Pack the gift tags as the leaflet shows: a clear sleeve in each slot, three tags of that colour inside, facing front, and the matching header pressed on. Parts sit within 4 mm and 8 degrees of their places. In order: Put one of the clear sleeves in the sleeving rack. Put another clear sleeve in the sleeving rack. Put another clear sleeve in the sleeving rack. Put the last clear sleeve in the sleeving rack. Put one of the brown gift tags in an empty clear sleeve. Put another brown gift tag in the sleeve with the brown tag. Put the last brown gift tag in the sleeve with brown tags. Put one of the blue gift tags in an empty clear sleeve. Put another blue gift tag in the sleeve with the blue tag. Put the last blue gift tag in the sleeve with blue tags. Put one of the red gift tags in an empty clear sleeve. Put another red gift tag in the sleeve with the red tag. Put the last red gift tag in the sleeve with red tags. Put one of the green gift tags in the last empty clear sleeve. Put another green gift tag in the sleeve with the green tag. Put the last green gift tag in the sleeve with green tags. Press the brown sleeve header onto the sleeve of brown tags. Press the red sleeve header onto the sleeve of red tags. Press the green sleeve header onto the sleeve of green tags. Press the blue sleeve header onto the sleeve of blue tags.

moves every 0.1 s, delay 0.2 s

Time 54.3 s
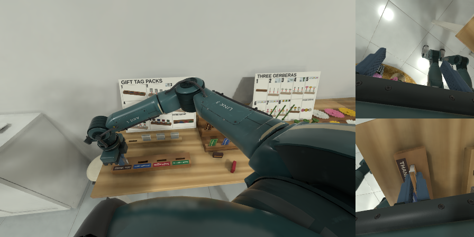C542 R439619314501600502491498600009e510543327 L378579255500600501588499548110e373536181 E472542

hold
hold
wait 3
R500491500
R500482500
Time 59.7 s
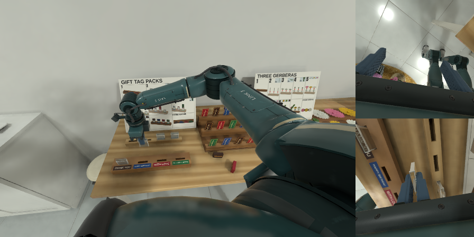C542 R459610333501600502492498600009e532537335 L378579255500600501588499548110e373536180 E472542

R501502472
R501502483
R501504488
R501504489
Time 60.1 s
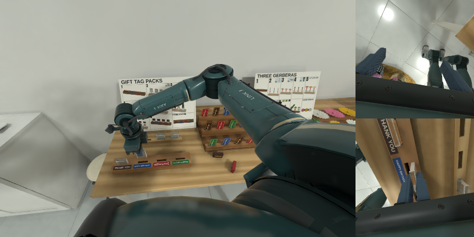C542 R459610320500600503491497600009e530536335 L378578255500600501588499548110e373536181 E472542

hold
R500501498
hold
hold
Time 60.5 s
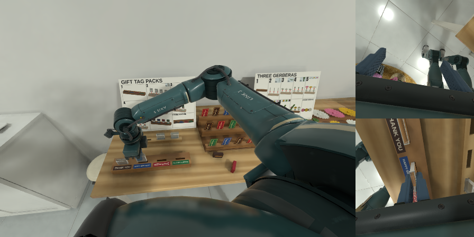C542 R460612316501600502491498600009e529537335 L378578255500600501588499548110e373536181 E472542

R501501500
R501502500
R501502500
R501502500
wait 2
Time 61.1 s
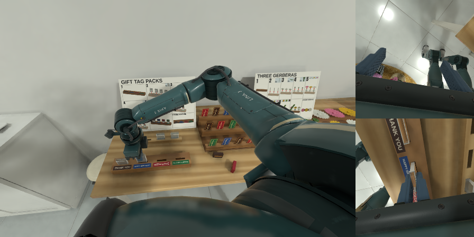C542 R460612316500600502491498600009e530537335 L378578255500600501588499548110e373536181 E472542

hold
R501500500
R501501500
R501502500
R500503500
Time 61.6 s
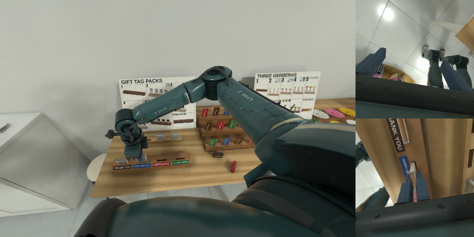C542 R461613316501600502491498600009e530537335 L378578255500600501588499548110e373536181 E472542

R500503500
R500503500
hold
hold
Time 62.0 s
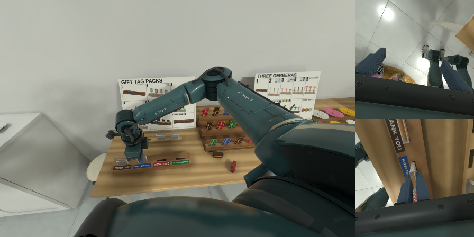C542 R460613316501600502491498600009e530538335 L378578255500600501588499548110e373536181 E472542

hold
hold
R500502500
R500505500
R500507500
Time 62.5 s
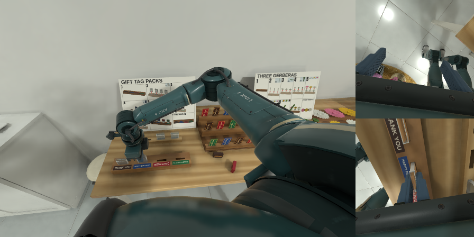C542 R461614316500600502491498600009e530538335 L378578255500600501588499548110e373536181 E472542

R500507500
R500507500
R500506500
R500504500
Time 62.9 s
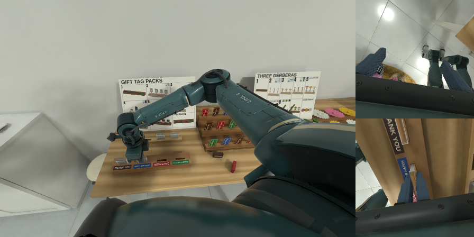C542 R460617316500600502491498600009e529539335 L378578255500600501588499548110e373536181 E472542

hold
hold
R500501500500500500516
hold
hold
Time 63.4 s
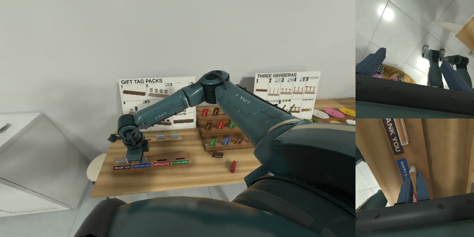C542 R460618316500600502491498600009e529540335 L378578255500600501588499548110e373536181 E472542

hold
hold
hold
hold
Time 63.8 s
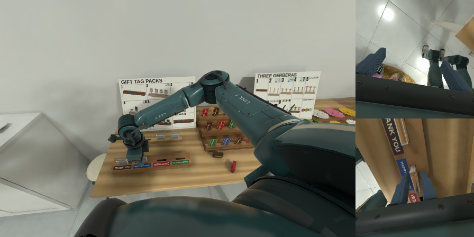C542 R461618316500600502491498600025e529540335 L378578255500600501588499548110e373536181 E472542

hold
hold
hold
hold
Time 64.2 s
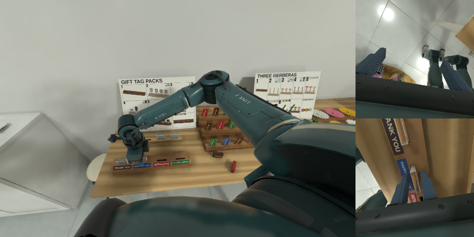C542 R460618316500600502491498600025e529540335 L378578255500600501588499548110e373536181 E472542

R501492500
R501484500
R500479500
R500480502
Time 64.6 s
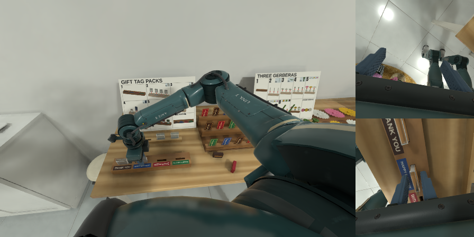C542 R461617316501600502491498600025e529540335 L378578255500600501588499548110e373536181 E472542

R506483514
R512488526
R516493534500501499500
R518497536
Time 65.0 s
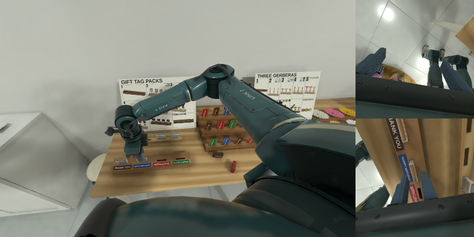C542 R462609318500600502491498600025e532536336 L378579255500600501588499548110e373536181 E472542

R518500536
R518501536
R518501536e518499501
R517501534e516498501
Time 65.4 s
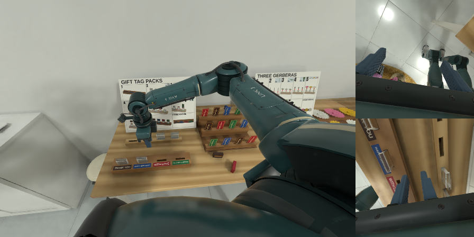C542 R469607333501600502492498600025e541535337 L378578255500600501588499548110e373536181 E472542

R513501526e511499500 Le500500500
R508503516500500500500e506501500
R505504511
R504503510
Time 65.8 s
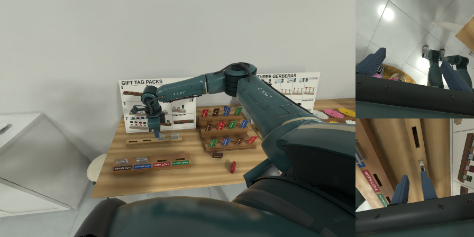C542 R475608346501600502492498600025e547535337 L378579255500600501588500548110e373536180 E472542

R503503506
hold
hold
hold
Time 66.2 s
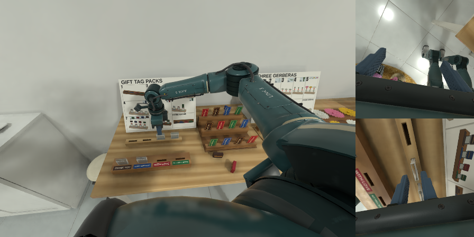C542 R477609351501600502492498600025e549535337 L378579255500600501588499548110e373536181 E472542

hold
R500506500
R500512500
R501516500
R501516500
R501517500
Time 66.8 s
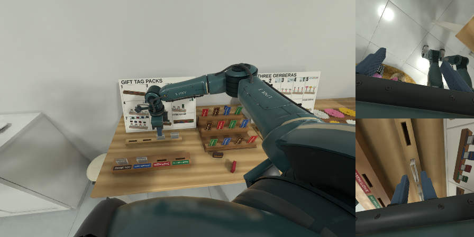C542 R477612351501600502492498600025e548537337 L378579255500600501588499548110e373536181 E472542

R500516500
R500510500
hold
hold
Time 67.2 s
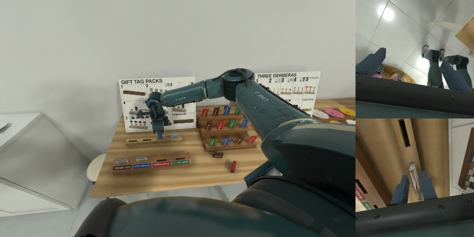C542 R478619350501600502492498600025e547540337 L378579255500600501588499548110e373536181 E472542

hold
hold
R500500500500500500476
hold
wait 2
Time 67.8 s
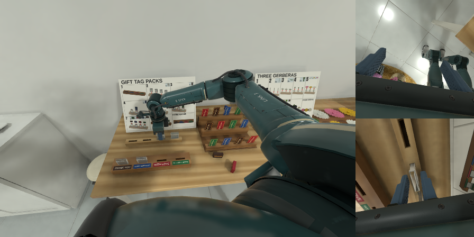C542 R478619350501600502492498600020e547541337 L378579255500600501588499548110e373536181 E472542

hold
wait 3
R500494500
R500488500
R500485500
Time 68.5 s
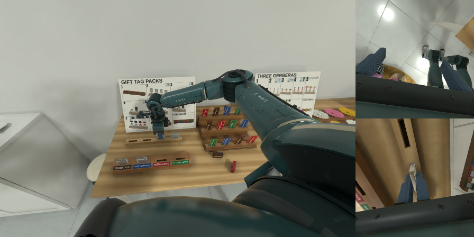C542 R478619350501600502492498600009e547541337 L378579255500600501588499548110e373536181 E472542

R500486499
R500485494
R501485486
R503491475
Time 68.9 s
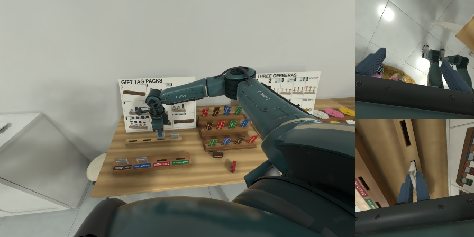C542 R478614350501600502492498600009e548538337 L378579255500600501588499548110e373536181 E472542

R505498467
R507501463
R507501463e505496500 Le500501500
R507501463e503496500
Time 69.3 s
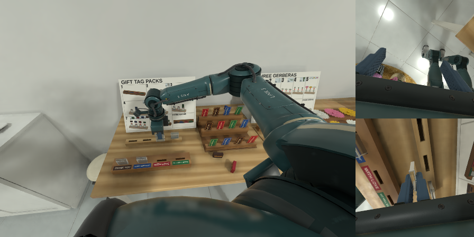C542 R479610341501600502492498600009e551536337 L378579255500600501588499548110e373536181 E472542

R506502465e501499500
R504503472499499500500e499501500
R502504482
R501503488
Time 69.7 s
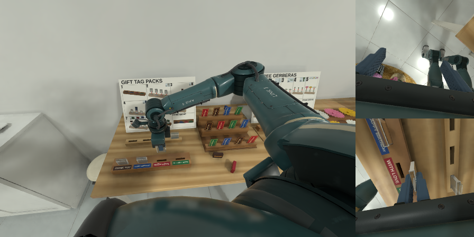C542 R482610325501600502492498600009e552535337 L378579255500600501588499548110e373536181 E472542

R501503489
R500502493
hold
hold
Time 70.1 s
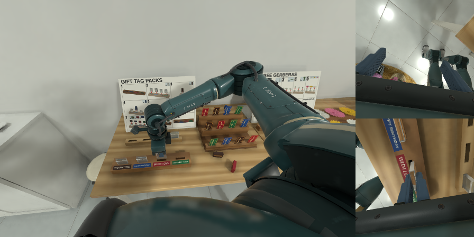C542 R482611319501600502491498600009e551535337 L378578255500600501588499548110e373536181 E472542

R500500500
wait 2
R499501499
R499502499
R499502500
hold
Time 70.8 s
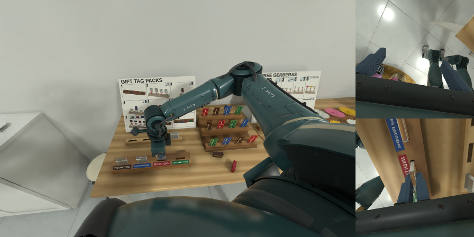C542 R482611318501600502491498600009e551535337 L378578255500600501588499548110e373536181 E472542

hold
hold
R500501500
hold
R500502500
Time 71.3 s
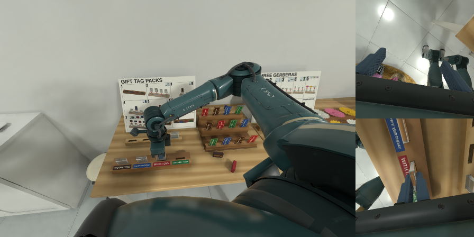C542 R482612318501600502491498600009e551535337 L378578255500600501588499548110e373536181 E472542

R500503500
R500503500
R500502500
hold
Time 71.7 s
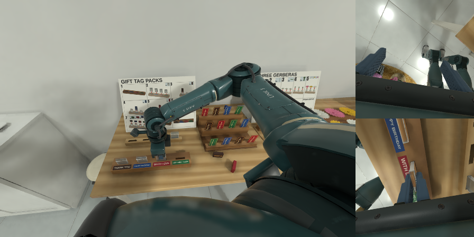C542 R482613318501600502491498600009e550536337 L378578255500600501588499548110e373536181 E472542

hold
hold
R500503499
R500506499
R500507499
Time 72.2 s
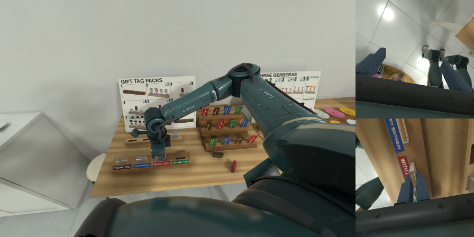C542 R482613318501600502491498600009e550536337 L378578255500600501588499548110e373536181 E472542

R500507499
R500507499
R500507499
hold
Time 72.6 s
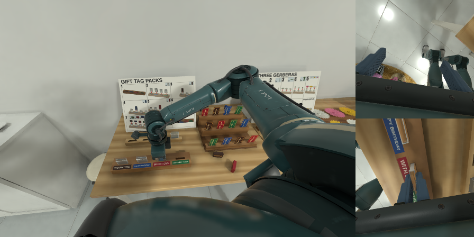C542 R482616318501600502491498600009e550537337 L378578255500600501588499548110e373536181 E472542

R500502499
hold
hold
R500501499500500500516
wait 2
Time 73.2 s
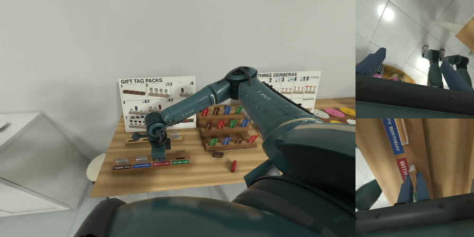C542 R482618318501600502491498600009e550538337 L378578255500600501588499548110e373536181 E472542

hold
hold
hold
hold
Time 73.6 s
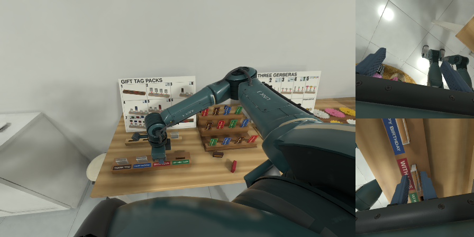C542 R482618318501600502491498600025e549538337 L378578255500600501588499548110e373536181 E472542

hold
hold
R500499500
R500492500
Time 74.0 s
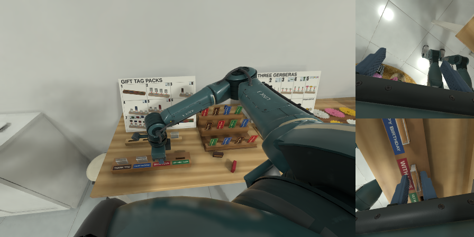C542 R482618318501600502491498600025e549538337 L378578255500600501588499548110e373536181 E472542

R499484501
R500480501
R501480503
R506483514
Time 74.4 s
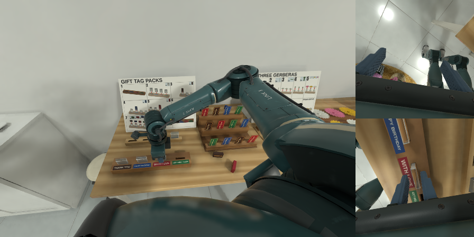C542 R482614318501600502491498600025e550537337 L378578255500600501588499548110e373536181 E472542

R511487526
R514492533500501500500
R514497535e520495498
R514500535 Le500497500
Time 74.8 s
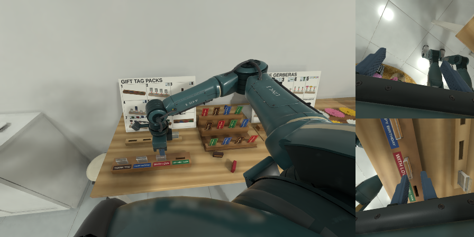C542 R484607323501600502491498600025e555533337 L378578255500600501588499548110e373536181 E472542

R515501536
R515501536
R514499535
R511501525
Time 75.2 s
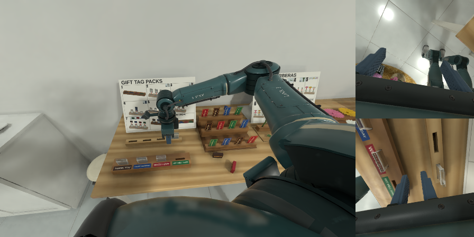C542 R490608338501600502492498600025e563534336 L378579255500600501588499548110e373536181 E472542

R507503516
R504504511
R504504510
R503502507
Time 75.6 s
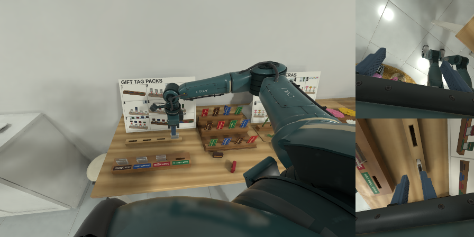C542 R495608349501600502492498600025e566534335 L378579255500600501588499548110e373536180 E472542

hold
hold
hold
R500507500e498499500 Le500501500
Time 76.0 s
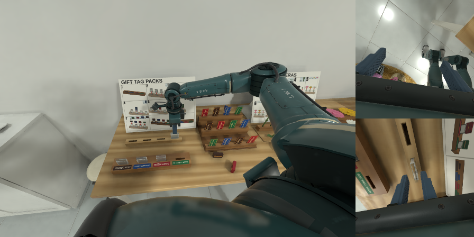C542 R496609352501600502492498600025e566535335 L378579255500600501588499548110e373536181 E472542

R500513500
R500516500
R500516500
R499517500
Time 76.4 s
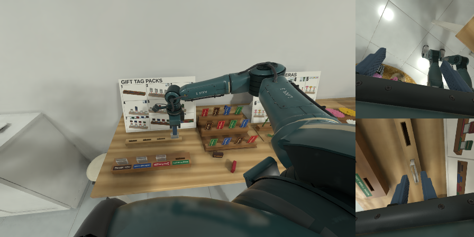C542 R496612352501600502492498600025e566535335 L378578255500600501588499548110e373536181 E472542

R498515500
R499509500
R500503500
hold
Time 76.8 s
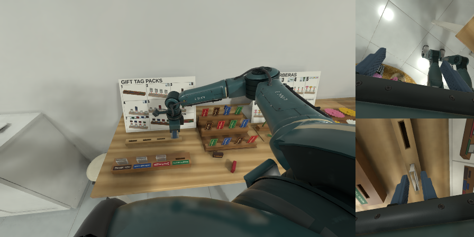C542 R496619352501600502492498600025e564538335 L378578255500600501588499548110e373536181 E472542

hold
R500500500500500500476
hold
hold
hold
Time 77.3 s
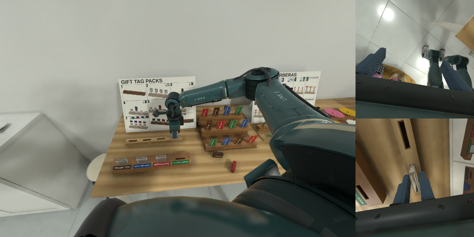C542 R496619352501600502492498600014e564538335 L378578255500600501588499548110e373536181 E472542

hold
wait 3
R500494500
R501488501
R501485501
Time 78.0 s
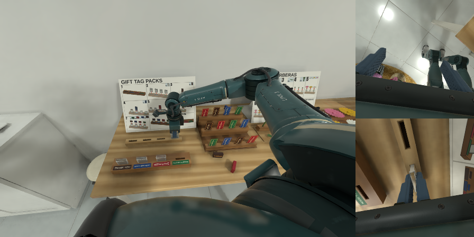C542 R496619352501600502492498600009e564538335 L378578255500600501588499548110e373536181 E472542

R501486499
R501486492
R502485485
R505490475
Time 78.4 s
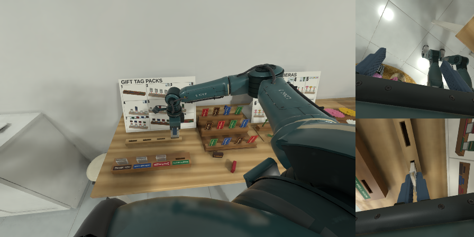C542 R496613352501600502492498600009e566536335 L378578255500600501588499548110e373536181 E472542

R508496467
R509499463
R509500463e509497497
R509501463499499500500e508497497
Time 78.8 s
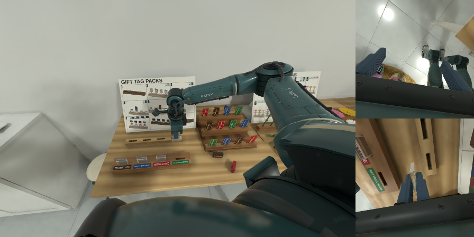C542 R498609341501600503492498600009e570534334 L378578255500600501588499548110e373536181 E472542

R509501464 Le500499500
R506502473e503502499
R502503483
R501506487
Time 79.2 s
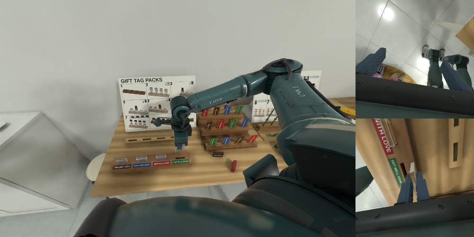C542 R502609326501600502491498600009e573533333 L378578255500600501588499548110e373537181 E472542

R499503489
R500502493
hold
hold
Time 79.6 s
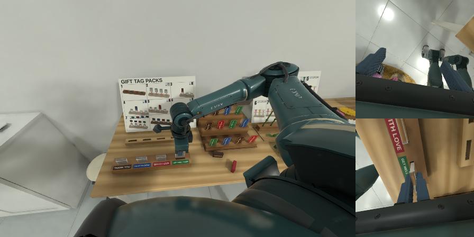C542 R502610321501600502491498600009e573534333 L378578255500600501588499548110e373536181 E472542

hold
R500502500
R500504500
R500504500
R501503500
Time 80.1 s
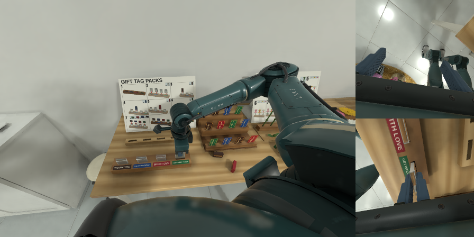C542 R502611320501600502491498600009e573534333 L378578255500600501588499548110e373536181 E472542

R501502500
R500501500
hold
hold
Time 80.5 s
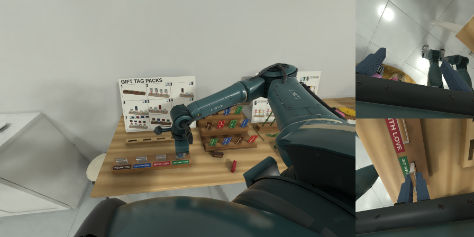C542 R503612320501600502491498600009e573535333 L378578255500600501588499548110e373536181 E472542

hold
R500501500
hold
R501502500
hold
R500502500
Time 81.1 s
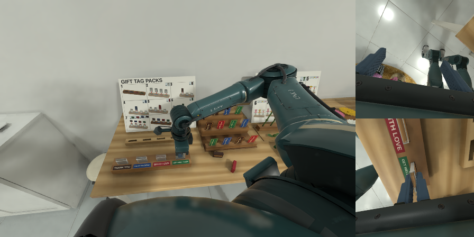C542 R502613320501600502491498600009e573535333 L378578255500600501588499548110e373536181 E472542

hold
hold
hold
R500503500
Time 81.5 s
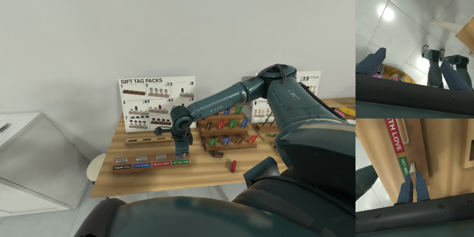C542 R503613320501600502491498600009e573536333 L378578255500600501588499548110e373536181 E472542

R500505500
R500507500
R500507500
R500507499
R500506499
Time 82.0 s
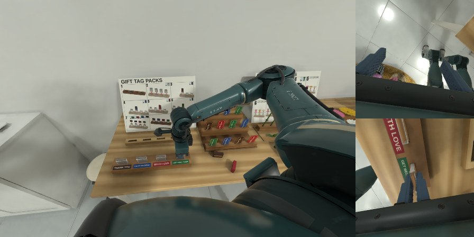C542 R503615320501600502491498600009e572536333 L378578255500600501588499548110e373536181 E472542

hold
hold
hold
hold
